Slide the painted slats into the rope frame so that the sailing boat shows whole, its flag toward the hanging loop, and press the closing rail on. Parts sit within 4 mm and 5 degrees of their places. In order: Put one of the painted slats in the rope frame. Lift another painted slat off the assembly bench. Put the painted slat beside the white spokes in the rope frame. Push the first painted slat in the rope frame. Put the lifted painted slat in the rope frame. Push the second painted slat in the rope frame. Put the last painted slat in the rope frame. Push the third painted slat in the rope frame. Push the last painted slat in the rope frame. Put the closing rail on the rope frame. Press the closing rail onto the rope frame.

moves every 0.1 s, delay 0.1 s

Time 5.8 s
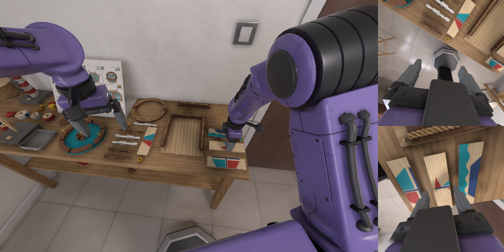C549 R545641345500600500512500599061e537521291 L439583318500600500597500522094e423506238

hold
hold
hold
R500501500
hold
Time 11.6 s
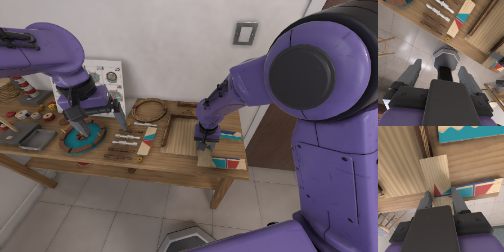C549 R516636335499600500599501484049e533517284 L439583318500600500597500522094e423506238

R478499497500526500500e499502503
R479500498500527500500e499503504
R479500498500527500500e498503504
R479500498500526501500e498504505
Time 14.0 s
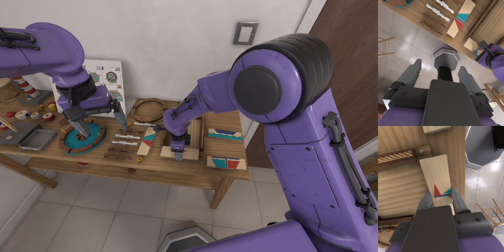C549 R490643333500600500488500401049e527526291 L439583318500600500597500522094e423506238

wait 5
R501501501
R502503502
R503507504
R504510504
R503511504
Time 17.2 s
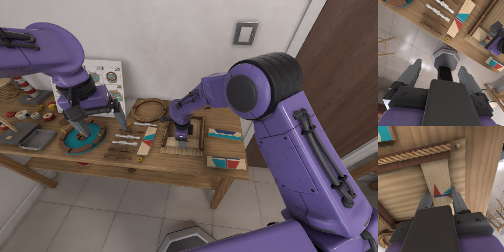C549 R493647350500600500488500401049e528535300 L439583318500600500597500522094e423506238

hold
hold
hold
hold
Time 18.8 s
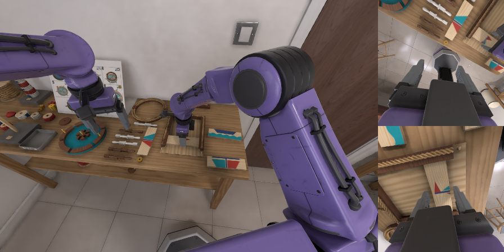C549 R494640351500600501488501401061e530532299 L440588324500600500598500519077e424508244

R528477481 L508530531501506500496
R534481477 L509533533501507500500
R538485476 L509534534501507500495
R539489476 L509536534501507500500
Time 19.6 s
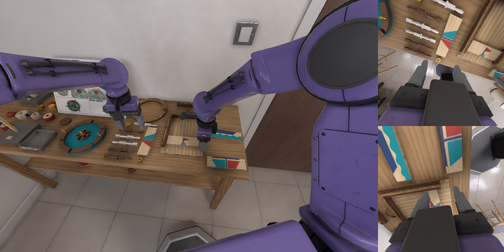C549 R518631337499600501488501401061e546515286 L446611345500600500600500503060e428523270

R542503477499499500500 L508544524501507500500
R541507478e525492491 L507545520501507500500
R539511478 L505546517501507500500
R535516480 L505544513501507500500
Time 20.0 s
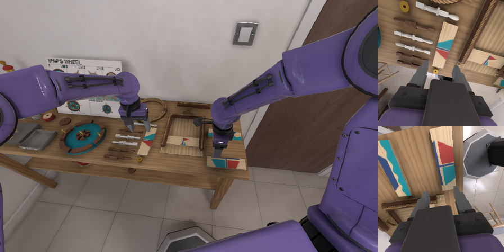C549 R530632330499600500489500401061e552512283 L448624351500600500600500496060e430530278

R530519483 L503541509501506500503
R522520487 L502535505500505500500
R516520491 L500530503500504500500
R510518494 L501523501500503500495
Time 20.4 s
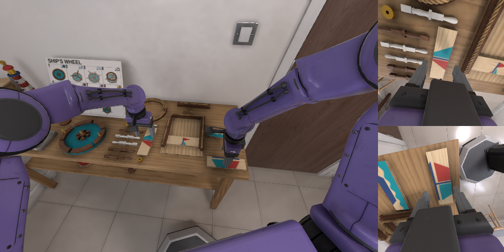C549 R539638325499600500489500401061e557512284 L449636354500600500599500490063e431539284

R506515497 L501517501
R502509498 L501509500501502500500
R501505499
hold
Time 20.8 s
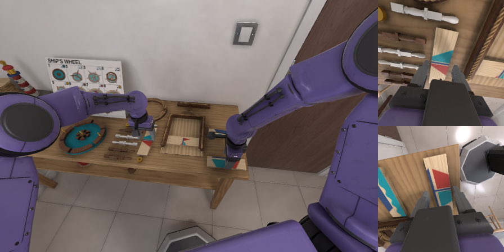C549 R541643324499600500489500401061e556514287 L449642354500600500599500487058e431542286

R500500500 L500500500500500500500
hold
hold
hold
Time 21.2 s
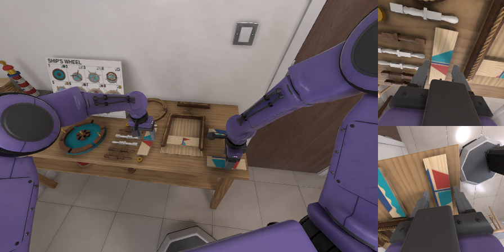C549 R541643324500600500489500401061e556514287 L449642355500600500599500487058e431543286

hold
R500502500 L500502499
R499504499 L500505500e496504501
R499508499 L499509500
R499510499 L499511500
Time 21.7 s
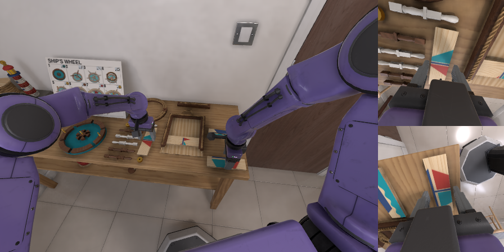C549 R541643324499600500489500401061e556514288 L449643355500600500599500487058e431543286

R499512499 L499513500
R500512499500499500500 L499513500
R500511500 L500512500
R500509500 L500509500
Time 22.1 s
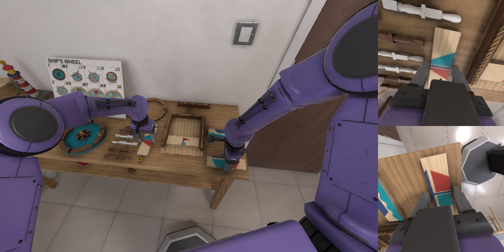C549 R541647324500600500489500401061e554516290 L449647355500600500599500487058e430545287

hold
hold
hold
hold
R500500499500500500460 L500500500500500500460
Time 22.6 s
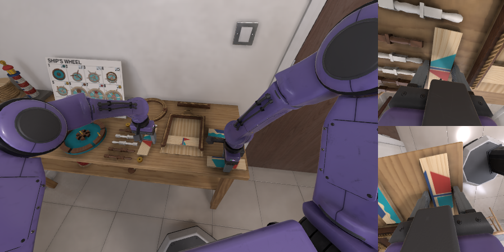C549 R540649324500600500490500401061e554517292 L449649355500600500599500487058e431547288

R500500500500500500460 L500500500500500500460
R500500500500500500460 L500500500500500500460
R500500500500500500490 L500500500500500500490
R500500500500500500490 L500500500500500500490
R500500500500500500490 L500500500500500500490
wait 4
L500496500
L501491499
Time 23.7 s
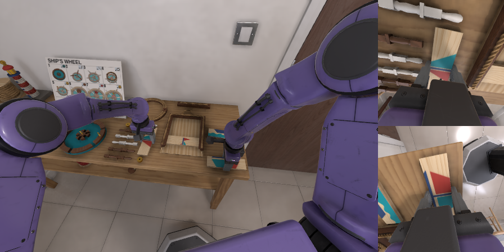C549 R540649324500600500490500401049e554517292 L449649355500600500599500487049e431547288

L502484499
L503481498
L505478497500503500500
L507479495500507500500
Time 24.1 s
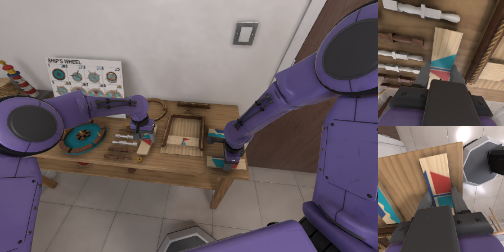C549 R541649324500600500490500401049e554517292 L450645354500600500599500487049e431544286

L510481493500513500500
L512485491500518500500
L515488490500522500500
L517492488500524500500
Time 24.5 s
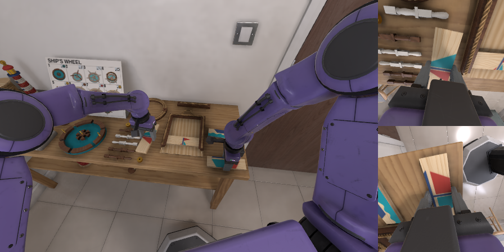C549 R540649324500600500490500401049e554517292 L452639352500600500597500476049e431540284

L519495488500525500500
L520497487499525500500
L521499486499525500500
L522499485500524500500
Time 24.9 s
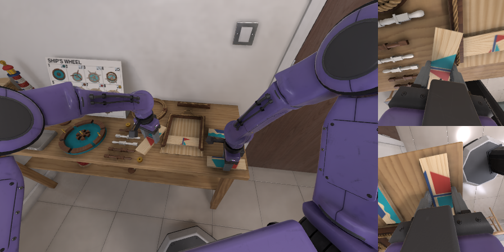C549 R540649324500600500490500401049e554517292 L458637348500600500587500450049e430537283

L523500485500524500500
L525500486500524500500
L525501487500525500500
L526500488500525500500
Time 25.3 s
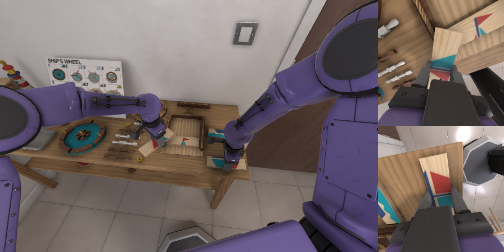C549 R540649324500600500490500401049e554517292 L466637343500600500567500426049e432536282

L526500488500525499500e501503502
L526499488500524499500
L525500489500524500500
L524500490500524500500
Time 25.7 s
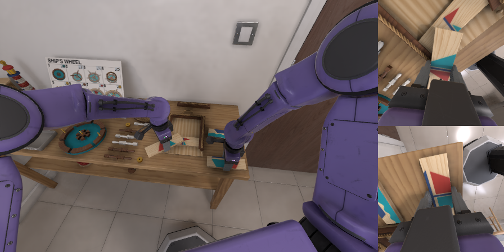C549 R540649324500600500490500401049e554517292 L473637340500600500547500412049e432536282

L523500492500525500500
L523500494500525500500
L521500494500525500500
L520500494500524500500
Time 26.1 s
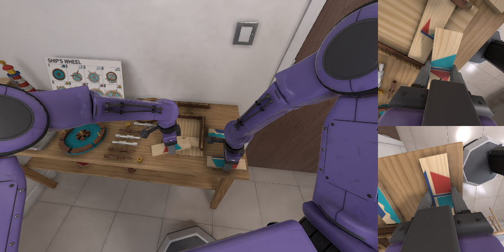C549 R540649324500600500490500401049e554517292 L482637336500600500518500402049e434538284

L518501495500521500500
L517502496500517500500
L515504497500513500500
L512507497500509500500
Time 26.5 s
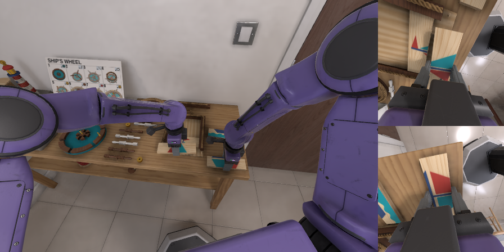C549 R540649324500600500490500401049e554517292 L487637335500600500497500400049e436540284

L509510498
L506513498e502510505
L503515499
L502515499
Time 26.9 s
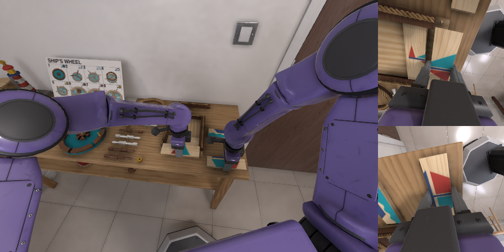C549 R540649324500600500490500401049e554517292 L490640334500600500489499401049e437542286

L501514500
L501513500
L500510500
L500507500
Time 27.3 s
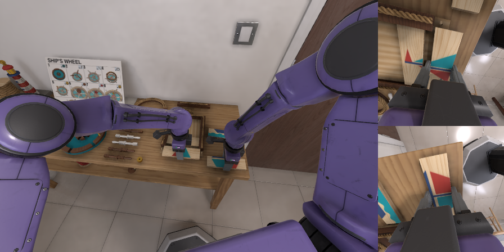C549 R540649324500600500490500401049e554517292 L491644334500600499489499401049e438545287

hold
hold
hold
hold
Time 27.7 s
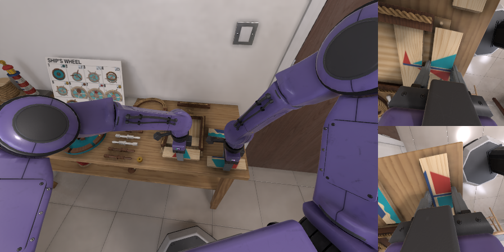C549 R540649324500600500490500401049e554517292 L491646334500600500489500401049e438546288

hold
L498500500
L497500501
hold
L499499502
L500499503
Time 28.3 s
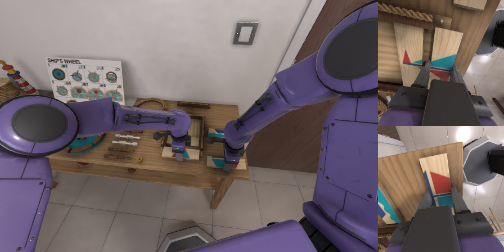C549 R541649324500600500490500401049e554517292 L490646334500600500489500401049e438546288

L500499504
L500500505
L500500507
L500500509
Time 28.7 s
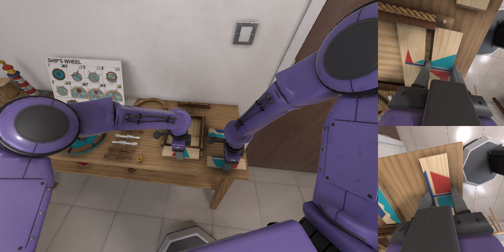C549 R540649324500600500490500401049e554517292 L490646336500600500489499401049e438546288

L501500512
L501500514
L501500516
L502500517
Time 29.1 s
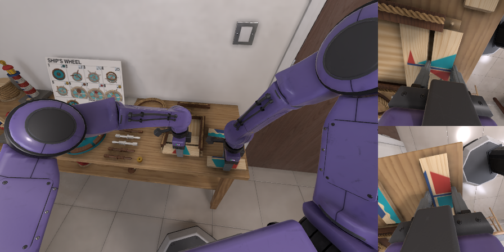C549 R540649324500600500490500401049e554517292 L490646340500600499489499401049e439549289

L502500517
L502500518
L502500518
L502500517
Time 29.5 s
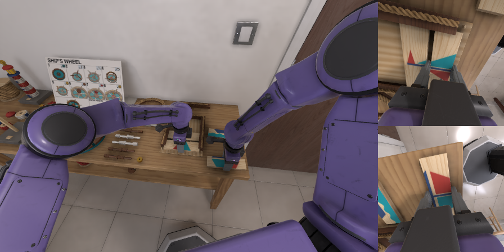C549 R540649324500600500490500401049e554517292 L491646345500600499489499401049e441552290

L502500515
L501500512
L501500510
L501500508
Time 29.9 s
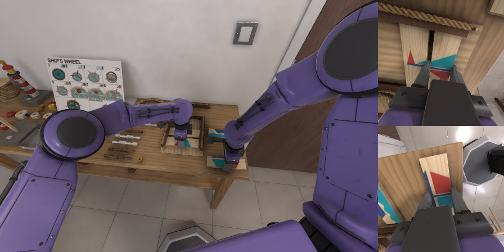C549 R540649324500600500490500401049e554517292 L491646350500600499489499401049e443556291

L501500506
L500500504
hold
L500500501
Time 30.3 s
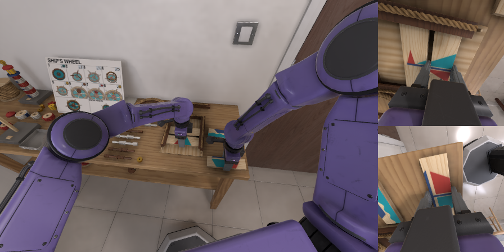C549 R540649324500600500490500401049e554517292 L492646352500600500489500401049e445558292

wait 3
R500494500 L500500500500500500515
R500488500 L500499500500500500510
R499482500500496500500 L500496500
R498479500500491500500e512489485 L500490499
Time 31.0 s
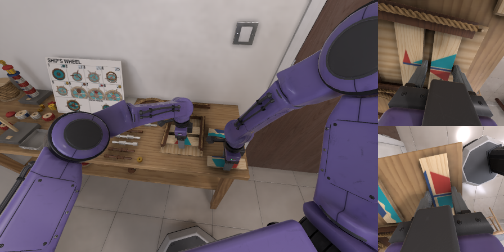C549 R541647324500600500490500401049e554516291 L492647352500600500489500401059e445558292

R497478500500485500500 L498483499
R496478501500479500500 L496476499
R495481501500476500500 L491470499
R493485501500474500500 L487466498
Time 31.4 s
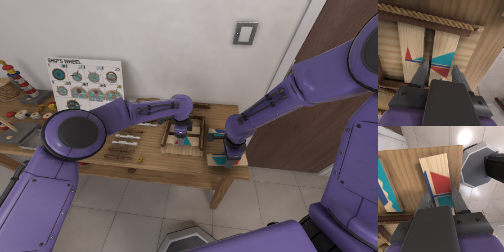C549 R540641324499600500504500400049e558513286 L491642352500600500489500401059e444556291

R491489501500474500500 L480461495
R489492500500474500500e511500500 L473459494e472472489
R488495500500474500500 L465460491
R486497500500474500500 L460463489
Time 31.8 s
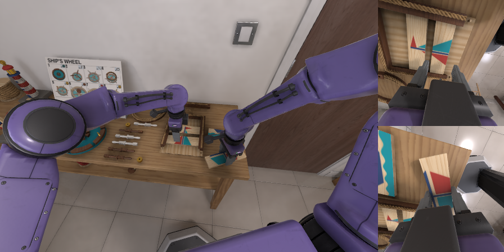C549 R537637324500600500532500405049e562512284 L486630351500600500489500401059e438547288

R486499500500474500500 L455468488
R484499500500475500500 L453472487
R484500500500475500500e505505508 L451476485
R483500500500474500500 L451478484
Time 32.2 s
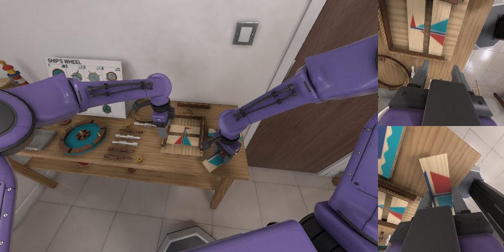C549 R533636324500600500558500419049e564513286 L472620347500600500489500401059e426538283

R482500501500474500500 L450481482
R482500501500474500500 L448484481e459489474
R481499501500474500500 L447486481
R481499502500474501500 L447488481
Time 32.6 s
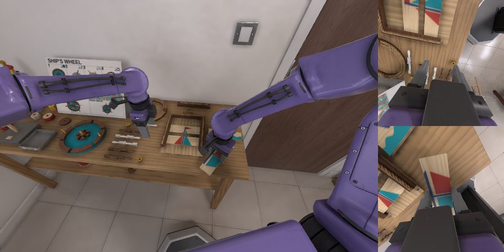C549 R528636325500600500579500439049e564515289 L456613342500600500489500401059e414533275

R481499502500474501500 L447489481
R480500503500474501500e502509512 L448490480
R480500503501474500500 L452491480
R479500504501475500500 L456493481
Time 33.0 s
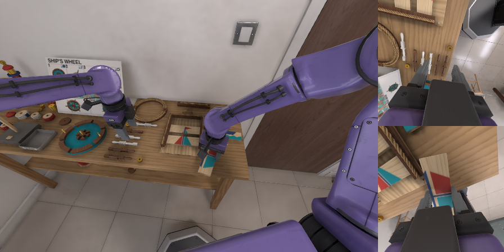C549 R521636325500600499593500464049e565518292 L440609336500600500489500401059e402531265

R479500504500475500500e499511514 L463495483
R479500505500474500500 L469497486
R480500505500474500500 L477498489
R480500505500474500500 L483498492e488504489
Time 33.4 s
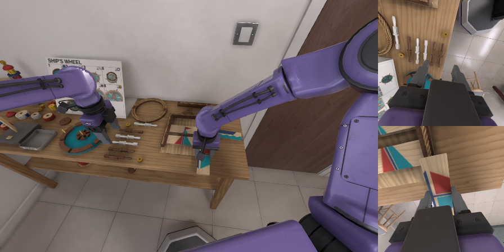C549 R515636327500600500600500493049e565521296 L427607330500600500489500401059e394531257

R480500504500474501500
R480499503500474500500 L494499497
R481499504500474501500e499513512
R482499505500474500500
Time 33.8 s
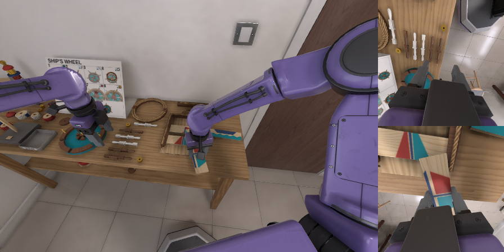C549 R508636329500600500598500522049e563525300 L422607328500600500489500401059e390532254

R482499505500475500500
R482499505500474500500
R483499505501474500500e498514512
R483499506500474501500
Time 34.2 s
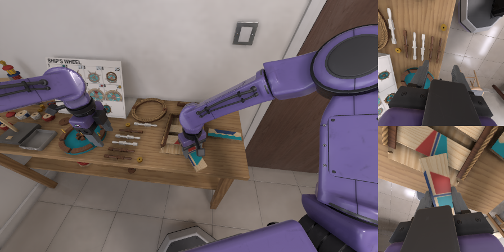C549 R502636330500600499587500549049e562528304 L422607328500600500489500401059e390532254

R485500506500474501500
R487500506500475500500 L501500500
R488500505500474500500
R488501503500474500500
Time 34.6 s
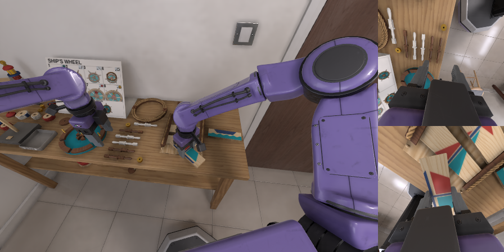C549 R497636332500600499569501572049e562533308 L422607328500600500489500401059e390532254

R489503503501474500500
R490506503501474500500
R491509503500474500500e498517510
R492511503500475500500
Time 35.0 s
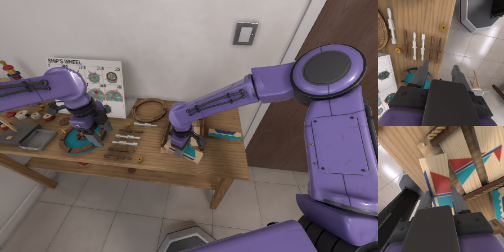C549 R493637333500600500545500589049e560537310 L422607328500600500489500401059e390532254

R493513502500478500500
R495513502500482501500
R497512501500487501500
R499510500500491500500
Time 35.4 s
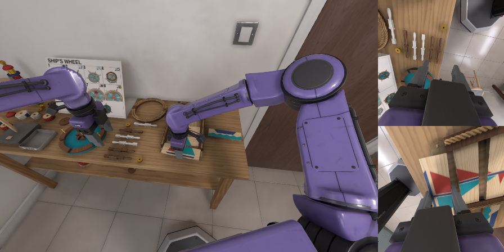C549 R490640334500600500521500598049e560542313 L422607328500600500489500401059e390532254

R500506500
R501503499500497500500
hold
hold
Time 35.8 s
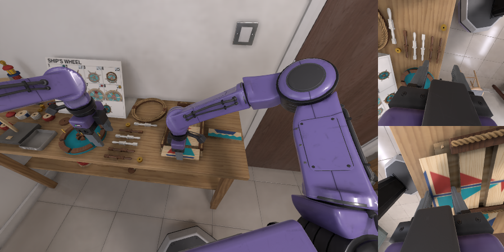C549 R490643334500600500513500599049e559544314 L422607328500600500489500401059e390532254

hold
hold
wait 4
R499501501
R499504502
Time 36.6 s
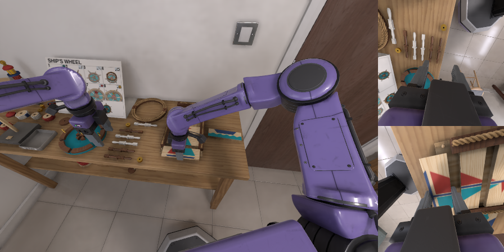C549 R490643334500600500512500599049e560544314 L422607328500600500489500401059e390532254

R499507503
R500509504
R500509503
R500508502
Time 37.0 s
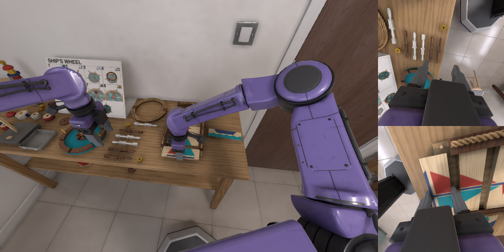C549 R490645335500600499512500599049e559545315 L422607328500600500489500401059e390532254

hold
hold
R500500502
R501500503
